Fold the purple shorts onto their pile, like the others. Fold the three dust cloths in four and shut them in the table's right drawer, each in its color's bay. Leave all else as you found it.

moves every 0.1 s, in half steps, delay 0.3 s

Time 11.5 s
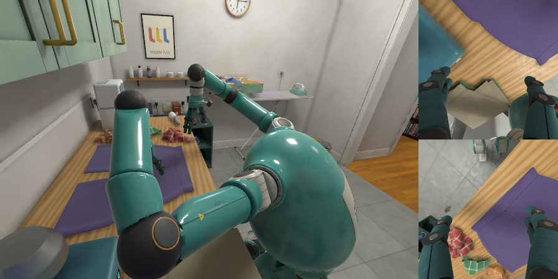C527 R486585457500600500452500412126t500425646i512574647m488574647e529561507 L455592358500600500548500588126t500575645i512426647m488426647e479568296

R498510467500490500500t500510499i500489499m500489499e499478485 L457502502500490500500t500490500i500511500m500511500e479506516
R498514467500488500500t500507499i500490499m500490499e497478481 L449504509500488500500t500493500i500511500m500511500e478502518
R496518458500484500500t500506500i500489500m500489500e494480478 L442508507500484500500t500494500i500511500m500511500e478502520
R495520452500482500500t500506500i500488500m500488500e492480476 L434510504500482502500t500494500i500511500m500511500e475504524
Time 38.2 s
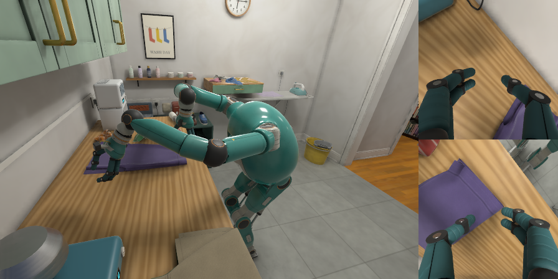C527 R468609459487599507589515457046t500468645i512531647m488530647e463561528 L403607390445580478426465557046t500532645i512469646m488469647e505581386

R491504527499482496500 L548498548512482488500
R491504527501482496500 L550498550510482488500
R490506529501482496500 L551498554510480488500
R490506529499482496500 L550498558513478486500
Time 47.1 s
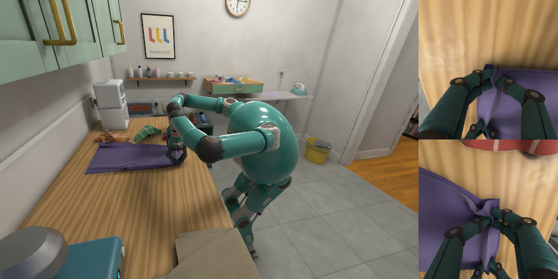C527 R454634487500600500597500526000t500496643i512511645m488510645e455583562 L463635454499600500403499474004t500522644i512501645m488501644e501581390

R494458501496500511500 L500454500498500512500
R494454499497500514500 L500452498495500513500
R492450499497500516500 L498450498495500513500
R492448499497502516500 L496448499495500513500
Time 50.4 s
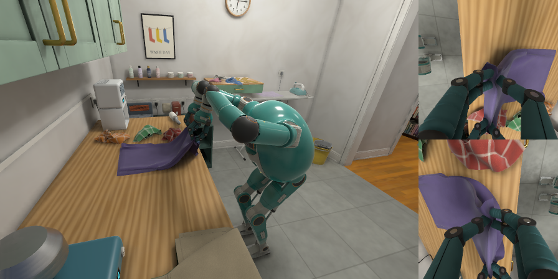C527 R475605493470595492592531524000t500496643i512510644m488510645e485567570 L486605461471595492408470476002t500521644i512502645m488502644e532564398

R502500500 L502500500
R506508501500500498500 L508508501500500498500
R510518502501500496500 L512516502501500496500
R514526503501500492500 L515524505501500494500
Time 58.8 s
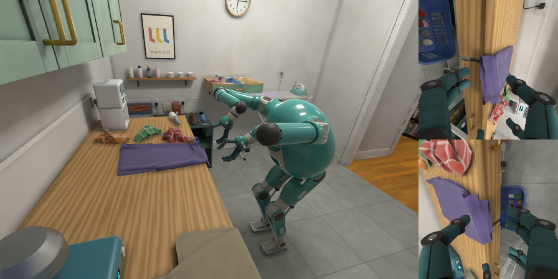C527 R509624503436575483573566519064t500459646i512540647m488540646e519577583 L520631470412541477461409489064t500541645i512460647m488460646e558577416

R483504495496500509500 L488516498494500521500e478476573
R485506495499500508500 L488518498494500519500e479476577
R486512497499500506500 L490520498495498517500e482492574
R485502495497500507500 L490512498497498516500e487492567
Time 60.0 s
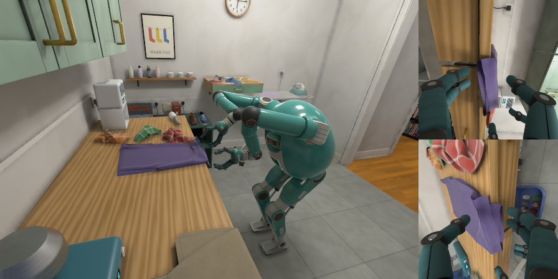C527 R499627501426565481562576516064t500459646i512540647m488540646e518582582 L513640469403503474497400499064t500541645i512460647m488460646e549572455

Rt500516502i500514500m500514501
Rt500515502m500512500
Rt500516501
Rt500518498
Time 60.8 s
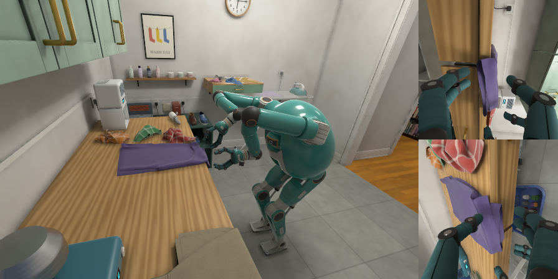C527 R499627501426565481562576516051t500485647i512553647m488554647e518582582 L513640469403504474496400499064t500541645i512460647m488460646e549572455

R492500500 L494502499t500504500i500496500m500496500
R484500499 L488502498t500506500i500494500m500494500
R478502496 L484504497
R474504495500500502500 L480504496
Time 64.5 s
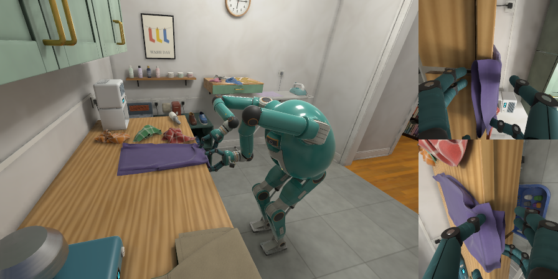C527 R493638497425564480561577517050t500487647i512554647m488554647e517589580 L500641466403503474497400499076t500547645i512454647m488454646e549571453

R498498500
R496492497
R493492495
R489494492
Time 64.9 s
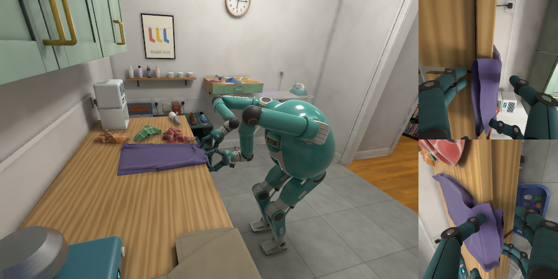C527 R494638497426564480561577517050t500487647i512554647m488554647e517590579 L500641466403503474497400499076t500547645i512454647m488454646e549571453

R489500494
R493506497
hold
R498506500
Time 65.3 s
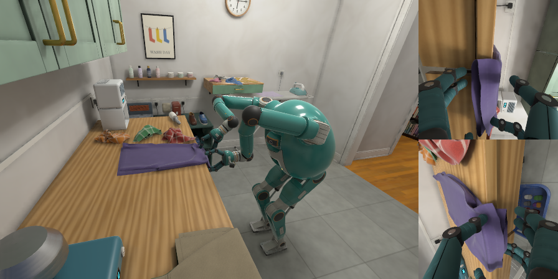C527 R492637495426564480562577517046t500491645i512554647m488554647e517589579 L500641466403503474497400499076t500547645i512454647m488454646e549571453

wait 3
R498504500t500504500i500496500m500495500 Lt500495500i500505500m500505500
L500498500
Rt500499500i500495500m500495500 Lt500495500i500505500m500505500
Ri500495500m500495500 L498496500t500495500i500505500m500505500
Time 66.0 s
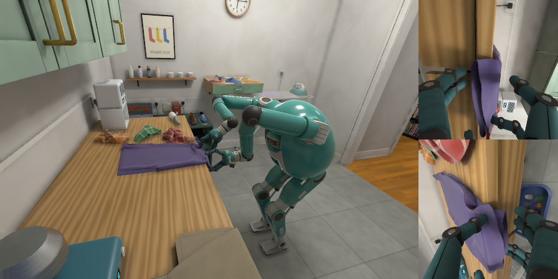C527 R491637495426564480561577517046t500491645i512554647m488554647e517589579 L500641466403503474497400499075t500547645i512454647m488454646e549571453

R498504500i500495500m500495500 L498496500t500495500i500505500m500505500
Ri500495500m500495500 L498494500t500495500i500505500m500505500
Ri500495500m500495500 L498494500t500495500i500505500m500505500
R498502500i500495500m500495500 L500496500t500495500i500505500m500505500
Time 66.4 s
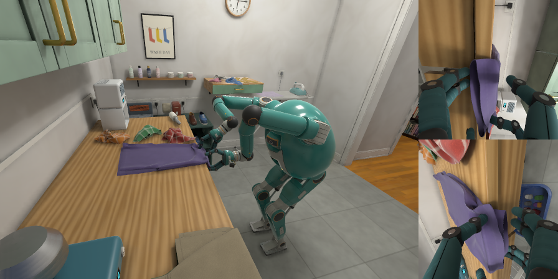C527 R491637495426564480562577517040t500491645i512548647m488548647e517589579 L500640466403503474497400499063t500540646i512461647m488461646e549570453

Ri500495500m500495500 L500496500t500495500i500505500m500505500
R498502502i500495500m500495500 Lt500495500i500505500m500505500
Ri500495500m500495500 Lt500495500i500505500m500505500
R498502500i500495500m500495500 Lt500495500i500506500m500505500
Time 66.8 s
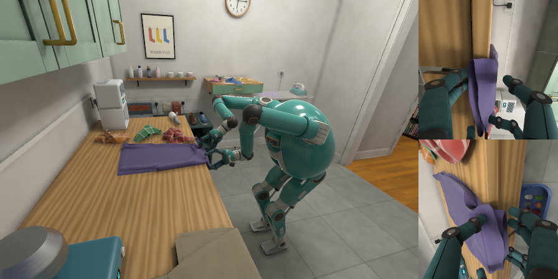C527 R491637495426564480562577517034t500490645i512542647m488541647e517589579 L500639466403503474497400499049t500533646i512467647m488467646e550569452

Ri500495500m500495500 Lt500495500i500501500m500499500
Ri500495500m500495500 Lt500495500m500499500
Ri500495500m500495500 Lt500495500
Ri500495500m500495500 Lt500495500
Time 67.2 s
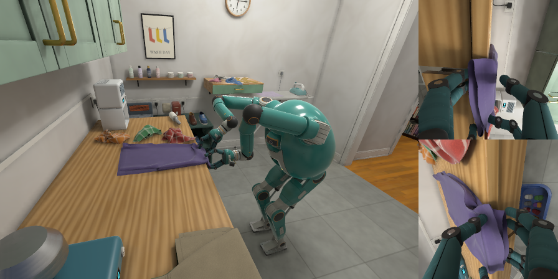C527 R491637495426564480562577517029t500490645i512537647m488536647e517589579 L500639466403503474497400499041t500528646i512470647m488470647e550569452

Ri500495500m500495500 Lt500495500
Ri500495500m500495500 Lt500495500
Ri500495500m500495500 Lt500495500
Ri500495500m500495500 Lt500495500
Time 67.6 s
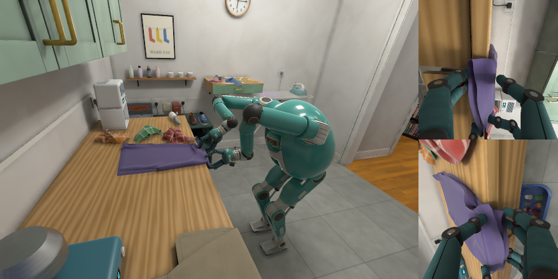C527 R491637495426564480562577517024t500490645i512531647m488531647e517589579 L500639466403503474497400499036t500522646i512469647m488469647e550569452

Ri500495500m500495500 Lt500495500
Ri500495500m500495500 Lt500495500
Ri500494500m500495500 Lt500495500
Ri500495500m500495500 Lt500495500
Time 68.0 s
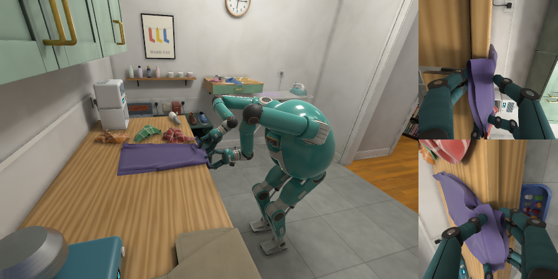C527 R491637495426564480562577517018t500490645i512525647m488525647e517589579 L500639466403503474497400499030t500516646i512469647m488469647e550569452

Ri500494500m500495500 Lt500494500
Ri500494500m500495500 Lt500494500
Ri500494500m500495500 Lt500494500
Ri500494500m500494500 Lt500493499
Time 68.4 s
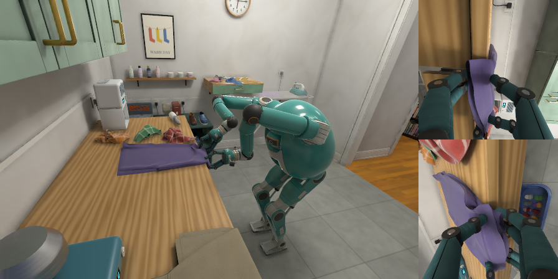C527 R491637495426564480562577517012t500490645i512519647m488519647e517589579 L500639466403503474497400499025t500511646i512469647m488469647e550569452

Ri500494500m500494500 Lt500492496i500506498m500505499
Ri500494500m500494500 Lt500482490i500516496m500515497
Ri500493499m500494499 Lt500474483i500524493m500523494
Ri500493499m500493499 Lt500473482i500526492m500525492
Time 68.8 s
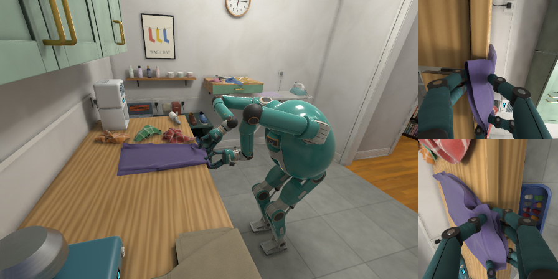C527 R491637495426564480562577517007t500489646i512512647m488513647e517589579 L500639466403503474497400499021t500507647i512469647m488468647e550569452

Ri500493499m500493499 Lt500480487m500519494
Rt500502499i500493499m500494499 Lt500482489m500516495
Ri500493499m500493499
Ri500497499m500493499 Li500517495
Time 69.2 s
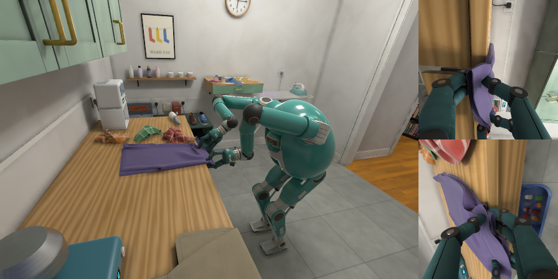C527 R491637495426564480562577517004t500487646i512508648m488509647e517589579 L500639466403503474497400499000t500496640i512479645m488479645e550569452

Rt500506497i500494497m500496498 Lt500482488i500518494m500517494
R498500500t500509496i500492496m500495497 L500500498
R500500500i500493497
Rt500509497 Lt500481488
hold
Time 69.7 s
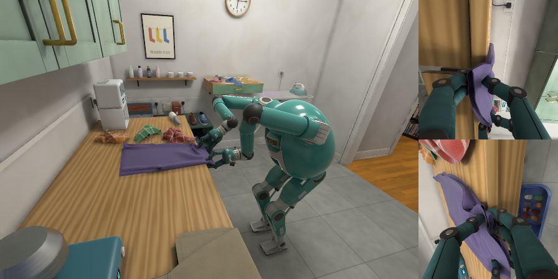C527 R491637495426564480562577517002t500486646i512505648m488505647e517589579 L501638466403503474497400499000t500495641i512479645m488478645e550569452

Rt500510497i500493497m500494498
Rt500511496i500492497m500493497 Lt500481487i500519493m500518494
L498502500
Rt500512495i500491496m500492496
Rt500510496i500493497m500494497
Rt500509497
Rt500510496
Rt500511496i500492497m500493497
Rt500512495i500491496m500492497
Ri500490496
Rt500513494i500490495m500491496
Rt500513495
Rt500510496i500492497m500493497
Rt500508497i500494498m500495498
hold
Rt500509497i500493497
Rt500510496i500492496m500493497
Rt500511496
Rt500512495i500491496m500492496
Rt500513495
Rt500514494i500490495m500491496
Ri500489495
Rt500515493m500490495
Rt500511495i500492496m500493496
Rt500508497i500494498m500495498
R500500500 L500500498
R504496501t500509497i500493497m500494498 L502496500
R506492501t500510496i500492496m500493497 L502492500
R508490501t500511496i500491496 L502490500
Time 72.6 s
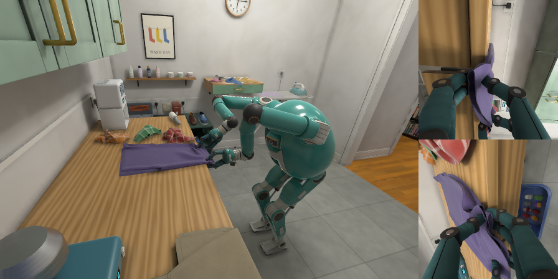C527 R491637495426564480562577517001t500487646i512505647m488505647e517589579 L501638466403503474497400499000t500495641i512479645m488478645e550568452

R506492501t500512495m500492496 L504490503
R504496503t500513495i500491496m500491496 L502494502
Rt500514494i500490495
R500500500i500489495m500490496
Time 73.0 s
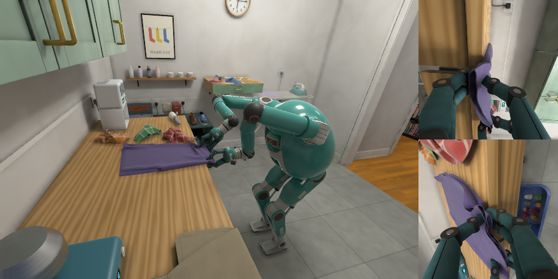C527 R493635496426564480562577517000t500487646i512504647m488505647e517588579 L502636466403503474497400499000t500495641i512479645m488479645e550567452

Rt500515493m500490495
Rt500516493i500488495m500489495
Rt500517492i500487494
Rm500488495
Rt500518491i500486493m500488494
Rt500519491m500487494
Rt500520490i500485492m500487493
R500494500500500502500m500486493 L500496500500500498500
R502484500499500506500t500521490i500484492 L500486500501500494500
R502472500496500509500t500522489i500483492m500485493e502482498 L498474500502500490500
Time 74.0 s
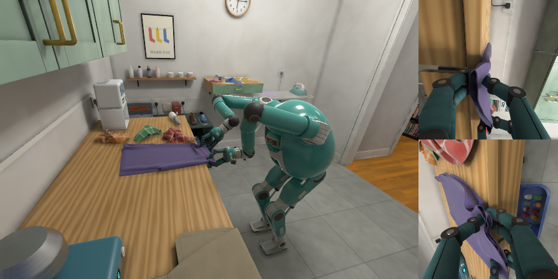C527 R493635496426564480562577517000t500488646i512504647m488504647e517588579 L502636467403503474497400499000t500495641i512479645m488479645e550566452

R504462501496500511500t500522488i500483491m500484492 L498464498504500489500e521454465
R504456501497500514500t500523488i500482491 L498456500505500487500e526452448
R504454501497500516500t500524487i500482490m500483491 L496452499503500484500e530456437
R502444500495500517500i500481490 L494446499503502486500e533464431
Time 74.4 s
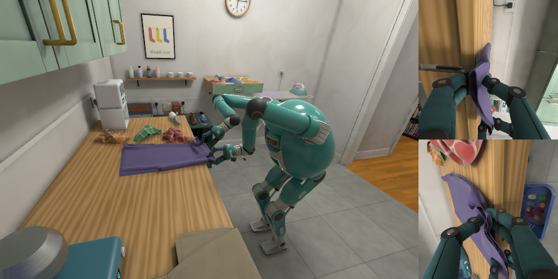C527 R493630496423560479558580515000t500488646i512504647m488504646e517586579 L501632467404508474492400498000t500495641i512479645m488479645e552561450

R502440500495502513500t500525486m500482490 L494444499504502491500e534470437
R500434500496500509500t500526485i500480489 L494440499503500494500e535466456
R498432500499500508500t500527485m500481490 L494436499501500494500e536468458
R496432499499500508500t500527484i500479488m500481489 L492434499501500494500e535478454
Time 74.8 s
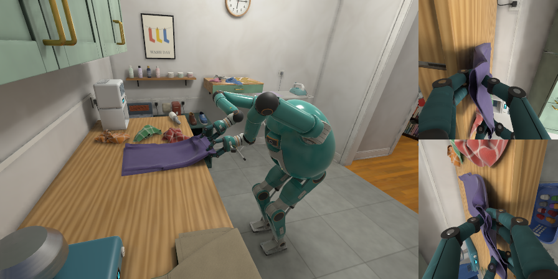C527 R494618496416549478547587512000t500488646i512503647m488504646e518580579 L500620466405520475481402495000t500495641i512478645m488479645e560550434

R496430499498500510500t500528484i500478488m500480489 L491436496501500494500
R494430499498500510500t500529483m500480488 L491436496501500496500e533482464
R494432501497500507500 L492436499501500496500e531488463
R494436501497500506500 L493440497501500494500e527494464
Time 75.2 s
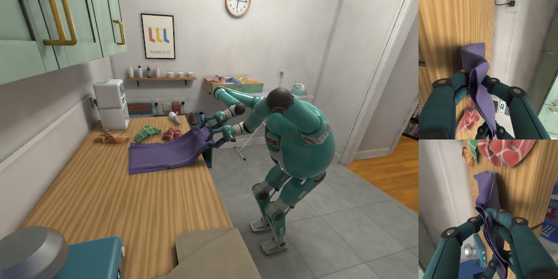C527 R493604496413544477543590512000t500488646i512503647m488503646e519574580 L499607466406524475477403494000t500495641i512478645m488479645e566545427

R492438499499500508500 L493444497501500494500e524494470
R491444496499500508500 L493450497503500496500e520494479
R492450499499500506500 L492454499503500496500e516498483
R494456499499500504500 L492460499e509504483
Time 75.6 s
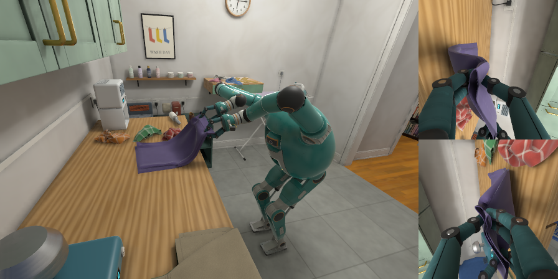C527 R492589496411539476538592510000t500488646i512503647m488503646e521568581 L497594466407528476473404493000t500494641i512478646m488479645e573542419

R494464499499500504500 L494468499500500498500e505506487
R494474499497500504500 L496476497500500498500e504504489
hold
R500496500 L500498500
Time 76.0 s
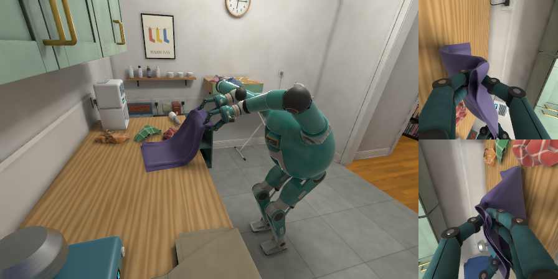C527 R490579495410535476534594510000t500488646i512503647m488503646e523563581 L496584465408531476471405492000t500494641i512478646m488479645e577542415

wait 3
R500500500
hold
R500496500 L500496500
R500484500500500502500 L498484500
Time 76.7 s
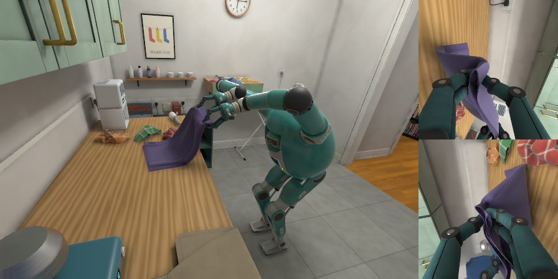C527 R489577495409534476533594509000t500488646i512503647m488503646e523562581 L495582465408531476470405491000t500494641i512478646m488479645e577542413

R498472500499500504500 L498474498498500502500
R496466499 L498466498497500504500e503504493
R496460499499500504500 L498460498499500504500e502508490
R496454497499500504500 L496456497
R496448499497500504500 L496450497499500504500
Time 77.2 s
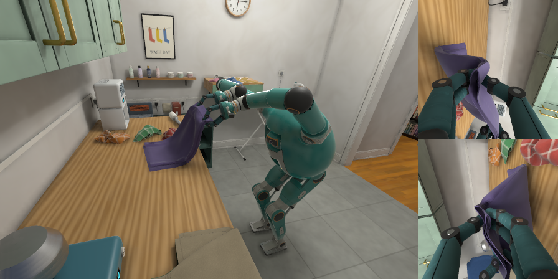C527 R489573495409533476531595509000t500488646i512503647m488503646e524560581 L495578465408530476471405492000t500494641i512478646m488479645e578542413

R498444500497500506500 L496444499499500506500e503502494
R498440500499500506500 L496440499e503504494
R496438499499500506500 L497440495497500504500
R496434499499500506500 L496434497497500506500e504496499
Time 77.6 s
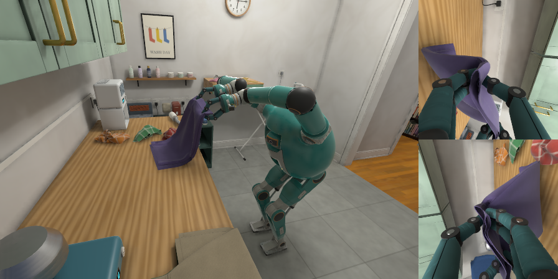C527 R488562494408530475529595508000t500488646i512503647m488503646e525556580 L494567465407528476473404493000t500494641i512478646m488479645e580542411

R496430501499500508500 L496430499499500506500e500498500
R496432501497500507500 L496434497499500506500
R496432499497500506500 L496432499497500506500e501494506
R496430499499500506500 L496430499497500506500e497498507
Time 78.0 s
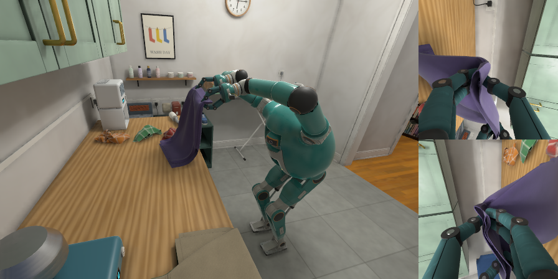C527 R487550494407527475526596507000t500488646i512503647m488503646e527552580 L493555464406525475476403494000t500494641i512478646m488479645e580541411

R496432499499500508500 L496434499499500506500
R498434500497500507500 L498436500499500506500
R498436502497500506500 L498438502499500506500e492498511
R498442500499500506500 L498440500499500506500e490500512
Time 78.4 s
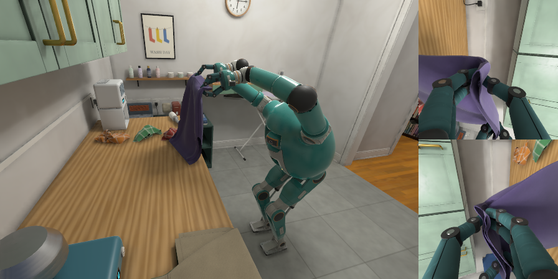C527 R486535494406522475521597506000t500488646i512503647m488503646e530547578 L492540464406521475479402495000t500494641i512478646m488479645e580540412

R498446498499500506500 L498446498497500506500
R498450500499500506500 L500450500
R500454500 L502456500499500504500
R500462500497500504500 L502462500499500504500e494496509
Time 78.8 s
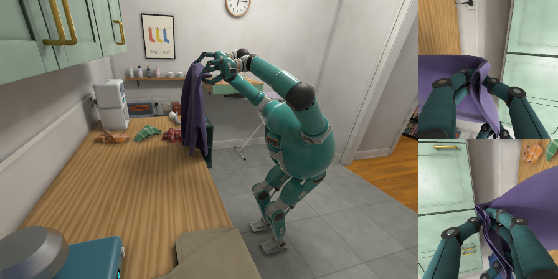C527 R485521494405518475517598505000t500488646i512503647m488503646e533542575 L492526464405518475483402495000t500495641i512478646m488479645e579539415

R500468500497500504500 L500468500499500504500e490502508
R500476502499500504500 L498478500e493502507
R500488502 L500488500
hold
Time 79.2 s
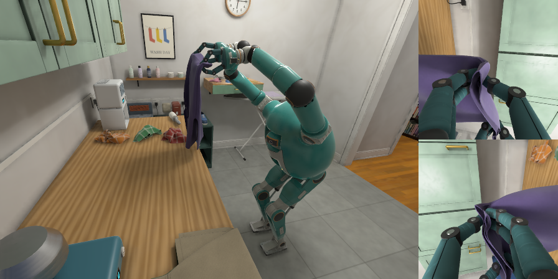C527 R485511493404515475515599504000t500488646i512503647m488503646e535539573 L492516464404515475486401497000t500495641i512478646m488479645e579537418

L500500498
hold
hold
hold
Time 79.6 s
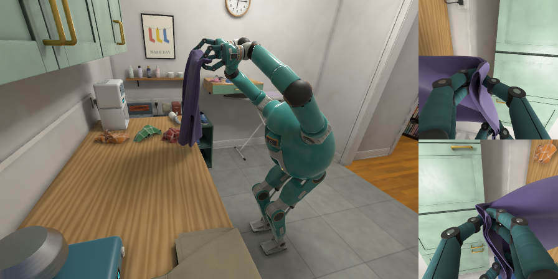C527 R485508494404514474513599504000t500488646i512503647m488503646e535538572 L492513464404514475486401497000t500495641i512478646m488479645e578537419

hold
hold
hold
hold
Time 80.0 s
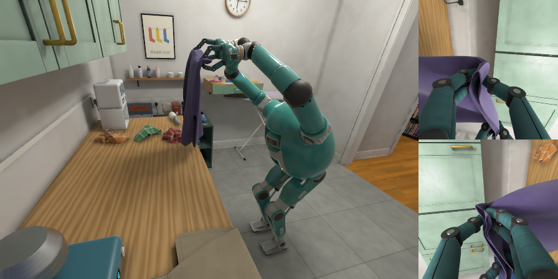C527 R485508494404514474513599504000t500488646i512503647m488503646e535538572 L491513464404514475487401497000t500495641i512478646m488479645e578537418

hold
hold
hold
hold
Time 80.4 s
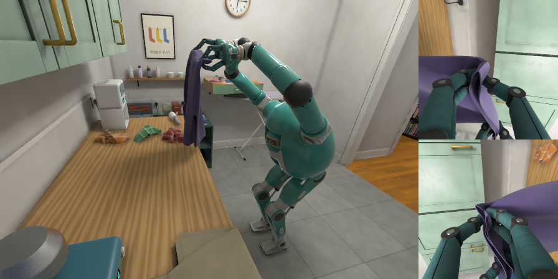C527 R485508494404514474513599504000t500488646i512503647m488503646e535538573 L491513464404514475487401497000t500495641i512478646m488479645e578537418

hold
hold
hold
hold
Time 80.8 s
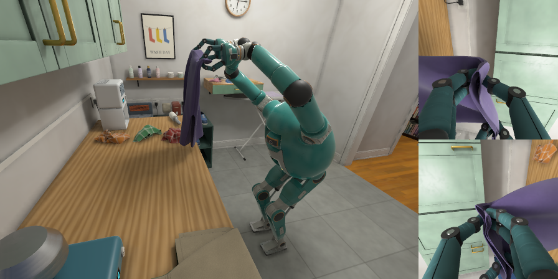C527 R485508494404514474513599504000t500488646i512503647m488503646e535538573 L491513464404514475487401497000t500495641i512478646m488479645e578537418

hold
hold
hold
hold
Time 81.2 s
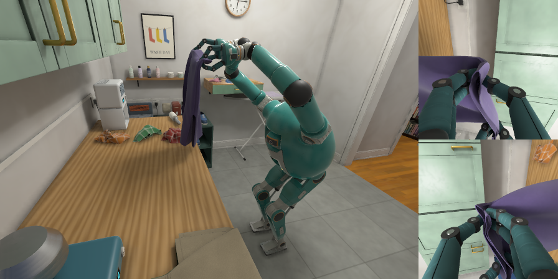C527 R485508494404514474513599504000t500488646i512503647m488503646e535538573 L491513464404514475487401497000t500495641i512478646m488479645e578537418

hold
hold
hold
hold
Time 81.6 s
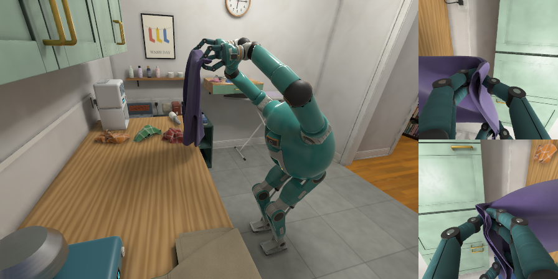C527 R485508494404514474513599504000t500488646i512503647m488503646e535538573 L491513464404514475487401497000t500495641i512478646m488479645e578537418

hold
hold
hold
hold
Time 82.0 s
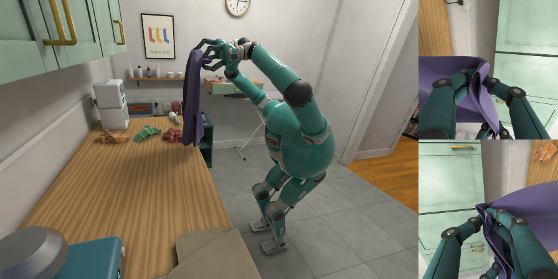C527 R485508494404514474513599504000t500488646i512503647m488503646e535538573 L491513464404514475487401497000t500495641i512478646m488479645e578537418

hold
hold
hold
hold
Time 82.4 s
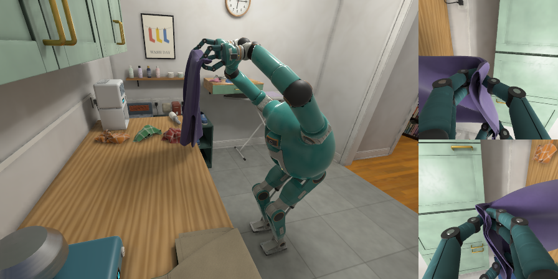C527 R485508494404514474513599504000t500488646i512503647m488503646e535538573 L491513464404514475487401497000t500495641i512478646m488479645e578537418

hold
hold
hold
hold
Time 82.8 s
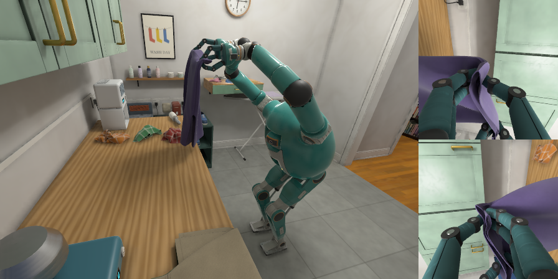C527 R485508494404514474513599504000t500488646i512503647m488503646e535538573 L491513464404514475487401497000t500495641i512478646m488479645e578537418

hold
hold
hold
hold
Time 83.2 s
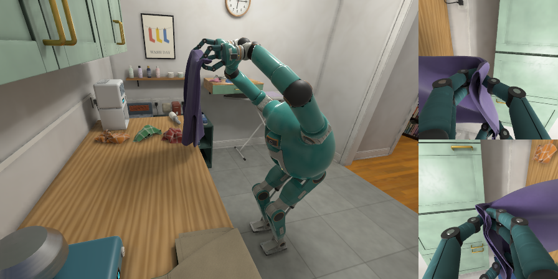C527 R485508494404514474513599504000t500488646i512503647m488503646e535538573 L491513464404514475487401497000t500495641i512478646m488479645e578537418

B501501500
B502503501
B503506502
B505509502
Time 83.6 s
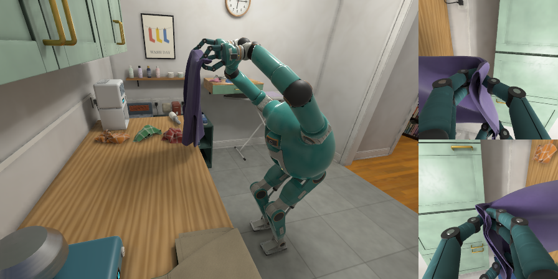C527 R485508494404514474513599504000t500488646i512503647m488503646e535538573 L491513464404514475487401497000t500495641i512478646m488479645e578537418

B507511503
B508514504
B510517504
B511520505
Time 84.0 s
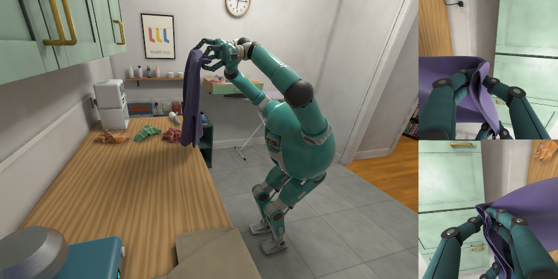C527 R484508490404513474513599504000t500488646i512503647m488503646e534538569 L491513461404514474487401497000t500495641i512478646m488479645e578537416

B513522506
B514524506
B515526506
B516529507
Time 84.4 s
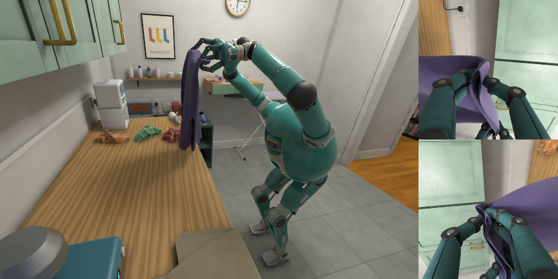C527 R482508479405514473513599504000t500488646i512503647m488503646e531538557 L489513449405514473487401496000t500495641i512478646m488479645e577537404

B517531508
B518532509
B519533509
B520535509
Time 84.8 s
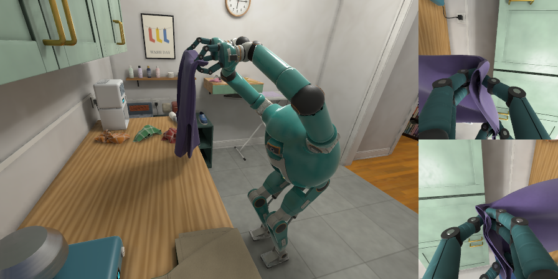C527 R480508465405514471513599504000t500488646i512503647m488503646e527538545 L487513435405514471487401496000t500495641i512478646m488479645e576537393

B521537509
B522538510
B522538510
B522538510
